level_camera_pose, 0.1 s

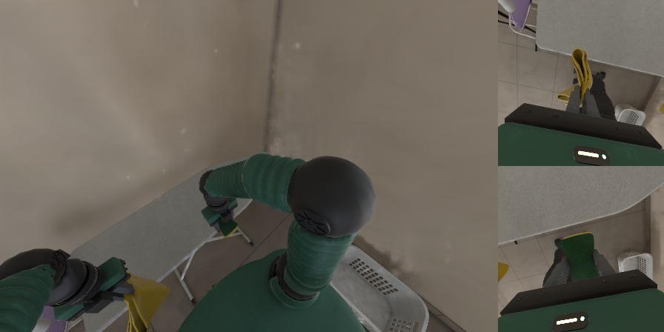R -94 630 259, 0 100 -1, 74 0 67, 52. L -328 559 42, 0 100 0, 74 0 68, 8. Base. Head -43 49. Camera 841, 0 75 66, 100 0 0
R476658315500600499574500567052 L418640260500600500574500568008 B500500500 E500500

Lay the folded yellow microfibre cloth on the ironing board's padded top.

R476657315500600500574500567050 L418640260500600500573500568004 B521463502
